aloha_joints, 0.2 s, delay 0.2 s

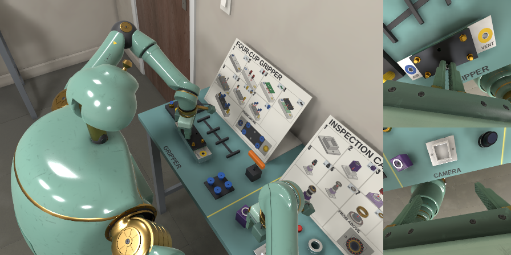R joints 131 78 -105 130 145 -120 93, 375 -333 996, -1 0 -100, 0 -100 0, 110. L joints 123 40 -128 117 -106 73 -172, 450 193 859, 1 0 -100, -68 -74 -1, 8. Torso joints 247. Base. Camera 30 -563 1828, 34 59 -73, 87 -50 0
[2.149, 0.694, -2.232, 2.045, -1.852, 1.270, -2.997, 0.08, 2.294, 1.355, -1.839, 2.262, 2.528, -2.087, 1.616, 1.00, 0.247, 0.000, 0.000, 0.000]

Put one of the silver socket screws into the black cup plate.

[2.147, 0.691, -2.231, 2.045, -1.852, 1.269, -2.995, 0.21, 2.294, 1.355, -1.839, 2.262, 2.528, -2.088, 1.616, 1.00, 0.247, 0.000, 0.000, 0.000]
